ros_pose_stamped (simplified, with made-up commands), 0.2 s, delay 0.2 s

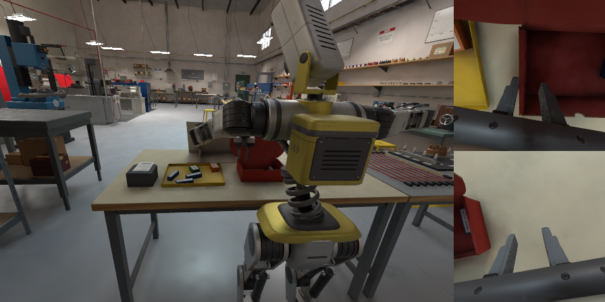R 422 -285 203, 34 0 -94, 0 -100 0, 39. L 469 114 112, 1 0 -100, -18 -98 0, 31. Base. Camera -512 311 485, 94 -10 -32, -9 -99 5
right_pose: {position: {x: 0.4218, y: -0.2855, z: 0.2025}, orientation: {x: 0.985, y: 0.000, z: 0.175, w: 0.001}}
right_gripper: {position: 0.0389}
left_pose: {position: {x: 0.4691, y: 0.1137, z: 0.1120}, orientation: {x: 0.996, y: -0.092, z: 0.003, w: 0.001}}
left_gripper: {position: 0.0309}
base: {forward: 0.0000, left: 0.0000, turn_left: 0.000}

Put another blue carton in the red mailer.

right_pose: {position: {x: 0.4215, y: -0.2855, z: 0.2022}, orientation: {x: 0.985, y: -0.001, z: 0.175, w: 0.002}}
left_pose: {position: {x: 0.4515, y: 0.2311, z: 0.1098}, orientation: {x: 0.986, y: -0.164, z: 0.002, w: 0.002}}
base: {forward: -0.0002, left: 0.0000, turn_left: 0.000}
